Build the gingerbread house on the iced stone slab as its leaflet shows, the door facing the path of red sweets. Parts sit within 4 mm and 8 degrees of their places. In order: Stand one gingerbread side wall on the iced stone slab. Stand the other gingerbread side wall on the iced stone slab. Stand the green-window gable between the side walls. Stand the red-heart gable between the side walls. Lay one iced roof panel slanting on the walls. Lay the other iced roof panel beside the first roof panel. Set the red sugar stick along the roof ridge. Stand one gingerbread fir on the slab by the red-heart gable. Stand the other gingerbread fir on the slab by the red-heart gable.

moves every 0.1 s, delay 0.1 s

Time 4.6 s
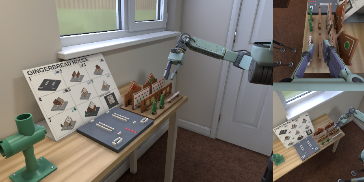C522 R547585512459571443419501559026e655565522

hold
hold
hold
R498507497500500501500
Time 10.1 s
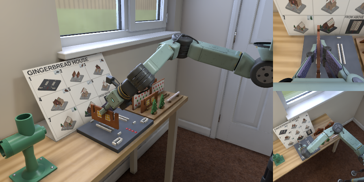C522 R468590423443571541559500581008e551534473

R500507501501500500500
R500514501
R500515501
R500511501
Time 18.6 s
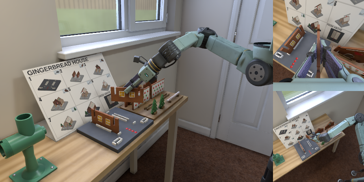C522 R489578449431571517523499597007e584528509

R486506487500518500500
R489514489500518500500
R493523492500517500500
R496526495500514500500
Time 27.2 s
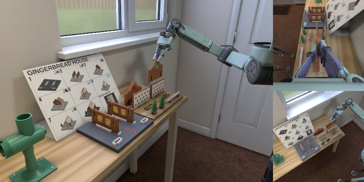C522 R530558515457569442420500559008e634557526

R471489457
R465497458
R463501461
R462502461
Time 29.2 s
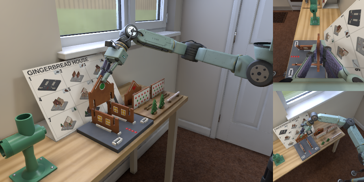C522 R465563444457568441419500559008e574547506

hold
R500506500500499500500
R501512501
R500515501500499500500
R500517501
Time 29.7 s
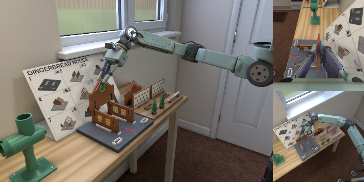C522 R465566445457568441419500558008e574549507

R500519500
R500521500
R500520500
R500520500
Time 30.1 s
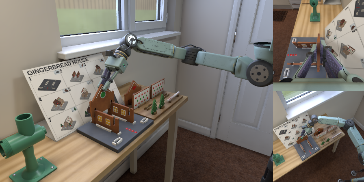C522 R465574445458568440419500558008e575553507

R500521500
R500519500
R500512500
hold
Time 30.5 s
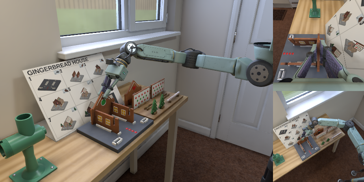C522 R465583445458568440419500558008e576558508

hold
R500501500500500500518
hold
hold
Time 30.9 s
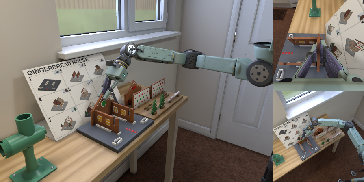C522 R465584445458568440419500558010e576559508

hold
R500499500
hold
hold
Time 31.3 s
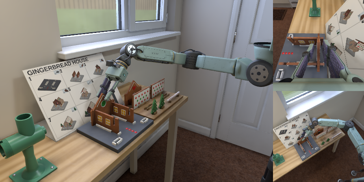C522 R465583445458568440419500558026e576559508

hold
R503488504
R507478511
R516480524
R525490536
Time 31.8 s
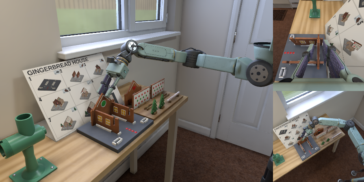C522 R467579447457568440419500558026e577556509

R529494542
R529494542
R529493542499500500500
R530492542
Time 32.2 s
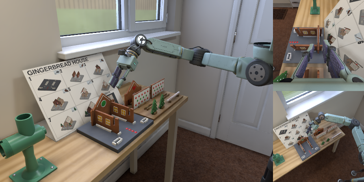C522 R480574466457568440419500558026e594557518

R530491542
R530492542500500500500
R529495542
R527499540
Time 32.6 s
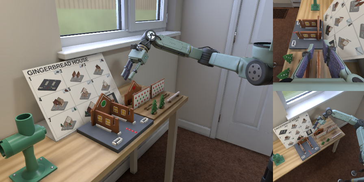C522 R493571484456567440419499559026e608558523

R521508531
R513513519
R505510507500501500500
R502504502
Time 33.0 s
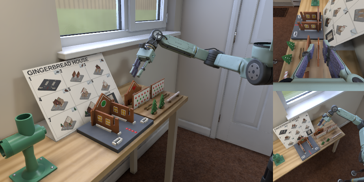C522 R501574495456567440419500559026e614562524

R501501500500500499500
R500500500
hold
R499502499
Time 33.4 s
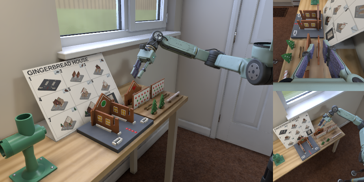C522 R502574495456567440420500559026e614561524

R496511496500500501500
R493521492
R493524490
R495521491
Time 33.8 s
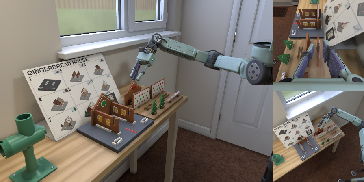C522 R500580493456567440419500559026e613566524

R497513496
R499504499
hold
hold
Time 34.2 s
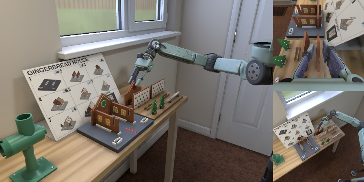C522 R498585491456567440420500559026e613567523

hold
R500500500500500500482
hold
hold
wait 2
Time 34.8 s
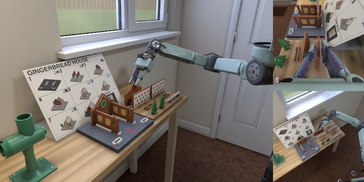C522 R498585491456567440420500559010e613567523

hold
R500497500
R500486500500500500497
R500473500
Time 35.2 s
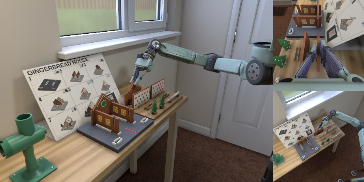C522 R498584491456567440420500559008e613566523

R499460496
R498454489
R496460473
R494472459e489479498
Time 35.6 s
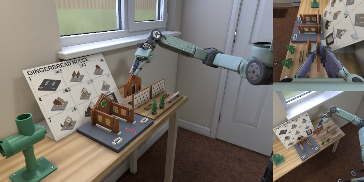C522 R498567488456567441420499560007e609556524

R492483450
R492490448
R492494447
R492495448499499500500
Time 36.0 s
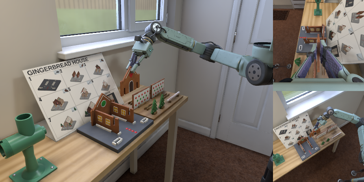C522 R494560469456567441420500559007e604551522

R492495448
R492496448
R492498448
R493502451
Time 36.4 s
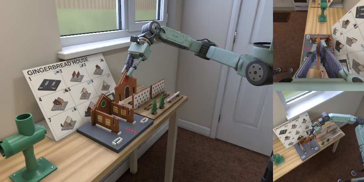C522 R490558443457567440419500559007e592545517

R494508462
R497514478
R499510491
R499504498
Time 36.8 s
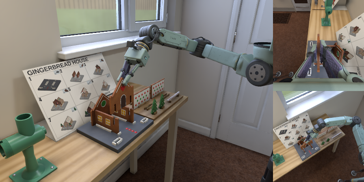C522 R488562429457567440419500559007e587544514

R500501500
hold
hold
hold
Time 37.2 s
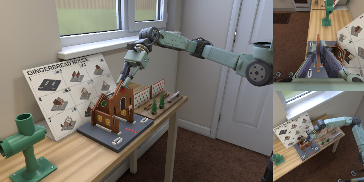C522 R487563428456567440419500559007e587544514

R500506500
R500512500
R500516500500501501500
R500517500
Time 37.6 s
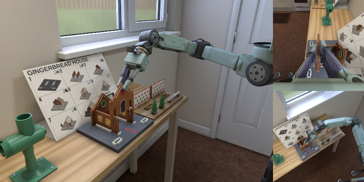C522 R487567428456566440419500559007e587546515

R500518500
R500520500
R500522500
R500521500
